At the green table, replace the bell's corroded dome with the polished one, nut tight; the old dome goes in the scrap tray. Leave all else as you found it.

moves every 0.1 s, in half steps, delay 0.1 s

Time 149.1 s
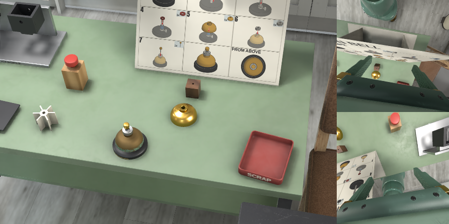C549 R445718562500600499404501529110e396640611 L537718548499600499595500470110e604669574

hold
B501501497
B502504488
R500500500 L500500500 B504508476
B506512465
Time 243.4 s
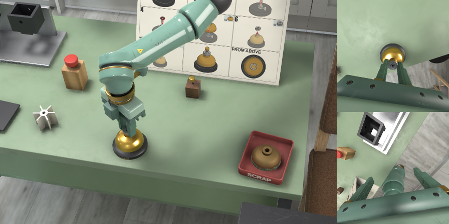C549 R408718593500600499448501585110e404640661 L463763467500600500559500419025e518694511

L499504502500612500500
L499504502502612501500
L499504502502610501500
L499504502500608500500
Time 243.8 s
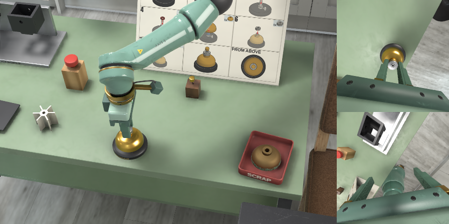C549 R408718593500600499448501585110e404640661 L462763467499600501479501402025e518694510

L498504503500610500500
L498504503502612501500
L498504503502612501500
L499504502500610500500
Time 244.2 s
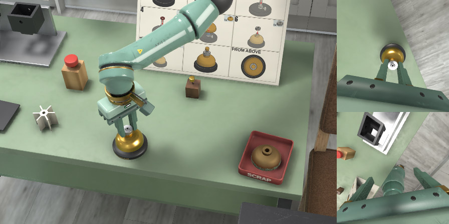C549 R408718593500600499448501585110e404640661 L462763467500600501413500450025e518694510

L499504502500608500500
L499504502500610500500
L500504504500612500500
L500504504500610500500
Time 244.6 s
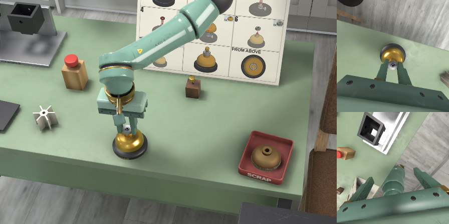C549 R408718593500600499448501585110e404640662 L462763467501600500405500530025e519693510

L500504504501608498500
L500504504501598498500
L500504504500584500514
L500502504500550500511
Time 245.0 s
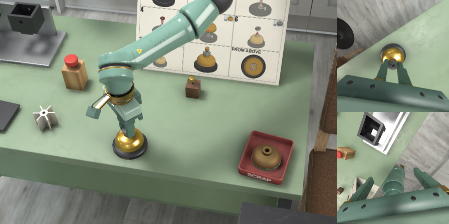C549 R408718593500600499448501585110e404640662 L462763467501600500453501588028e519693510

L500498500500518500500
L500496500
hold
hold
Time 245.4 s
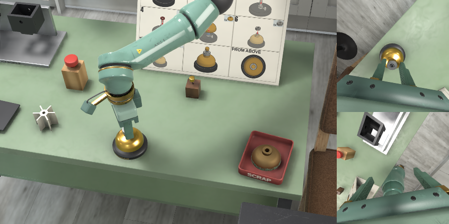C549 R408718593500600499448501585110e404640662 L461763467501600500467501594036e519693510

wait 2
L502500501500454500500e499494497
L502500501500408500500
L500498500500394500500
L500498500500394500500
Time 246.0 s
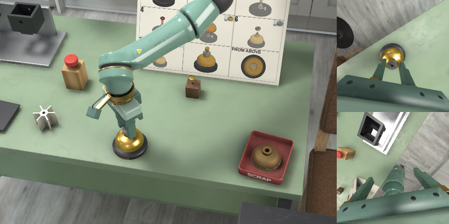C549 R408718593500600499448501585110e404640662 L462763467501600500437500577036e519693509

L500498500500394500500
L501498503500394500500
L501500503500392500500
L502500501500392500500
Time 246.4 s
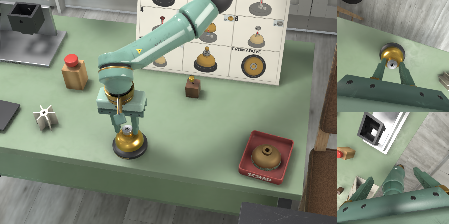C549 R408718593500600499448501585110e404640661 L462763467501600501402500517036e519693510

L503498499500394500500
L503498499500392500500
L501498498500392500500
L501498498500394500500
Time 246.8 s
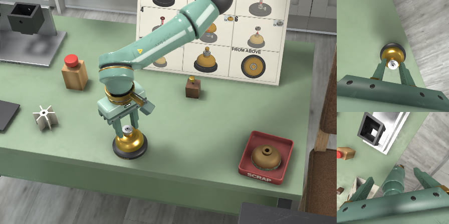C549 R408718593500600499448501585110e404640661 L462763467500600501420500439036e519694510

L500498500500394500500
L502498501500392500500e499498497
L502498501500392500500
L500498500500392500500
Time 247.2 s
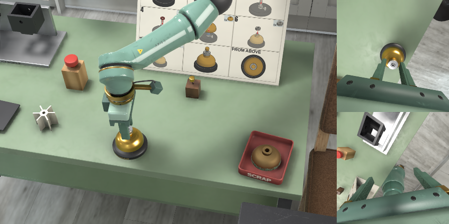C549 R408718593500600499448501585110e404640661 L462763467499600500500500400036e519694510

L500500500500392500500
L503498499500394500500
L503500502500392500500
L502500501500394500500
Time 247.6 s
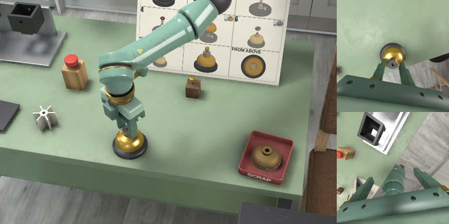C549 R408718593500600499448501585110e404640661 L462763467499600499574500432036e518695511

L500498500500394500500
L499498502500392500500
L502498501500392500500
L502498501500392500500e506500499
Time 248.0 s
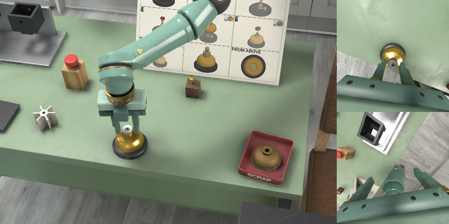C549 R408718593500600499448501585110e404640661 L462763467500600499600500508036e518695512

L502498501499394502500
L501498498499402502500
L500500500500438500500
hold
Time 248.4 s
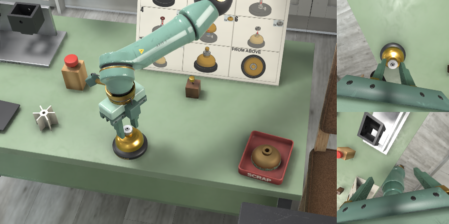C549 R408718593500600499448501585110e404640661 L462763467500600499564501577036e518696512

L502498501500498500500
L502498501500500500464
hold
hold
